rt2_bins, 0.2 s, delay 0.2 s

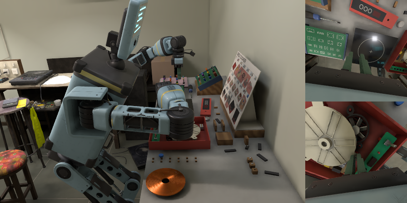R 335 3 52, 1 0 -100, -74 -68 -1, 8. L 409 383 196, 0 0 -100, -1 -100 0, 21. Base. Camera 400 -1095 673, -10 91 -39, 99 8 -7

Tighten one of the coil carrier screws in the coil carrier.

0 128 128 128 128 128 127 255 128 128 128 128 128 128 207 128 128 128
